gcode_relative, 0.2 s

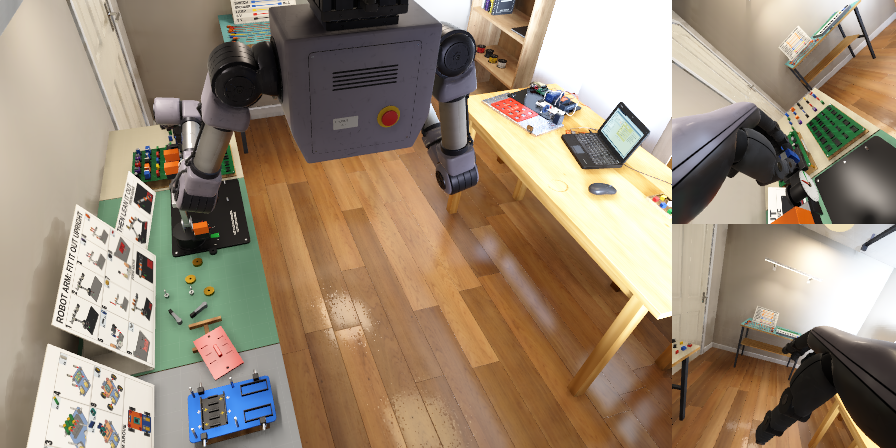R 473 -277 1247, 43 27 -86, 90 -22 38, 96, tips 15 -12 123, 26 105 124, 5 106 125, -16 106 122, -40 102 103. L 546 413 1114, 19 11 -98, -98 3 -19, 6, tips 15 -37 124, 22 -59 125, 5 -58 125, -12 -42 56, -28 -40 51. Base. Camera -835 262 1947, 70 -19 -69, -27 -96 0

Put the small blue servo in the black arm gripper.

T2 G91 G1 X9.9 Y15.5 Z-6.1 A-0.1 B-0.4 C0.7 S0.0
